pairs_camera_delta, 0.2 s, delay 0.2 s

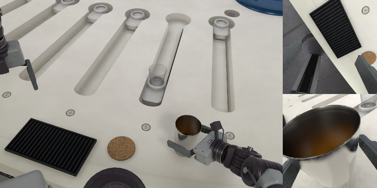R 138 137 884, -67 -24 70, 71 -49 50, 104. L -353 -10 720, -2 71 71, 91 -29 31, 104. Camera 797, 2 -70 -71

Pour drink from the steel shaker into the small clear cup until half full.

R: position x=+1 y=+0 z=-1 rotation rx=+0.0 ry=+0.1 rz=+0.0 grip=-40 | L: position x=+0 y=+0 z=+0 rotation rx=+0.1 ry=+0.0 rz=+0.0
